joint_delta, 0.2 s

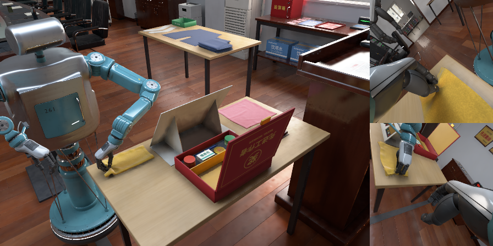R joints 121 58 -124 138 53 -47 60, 418 -162 142, 0 1 -100, 82 57 0, 35, tips 15 22 125, 21 72 125, 4 72 125. L joints 68 38 -80 103 86 -55 -39, 424 66 20, 0 0 -100, 7 100 0, 0, tips 15 -37 125, 21 -52 126, 5 -50 124. Torso joints 258. Base. Camera 1433 -224 854, -68 50 -53, 62 79 -5

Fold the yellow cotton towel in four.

R500500500500500500500501t500499500 L511510500511499484509500t504462480i497525486m500511494 B500500500
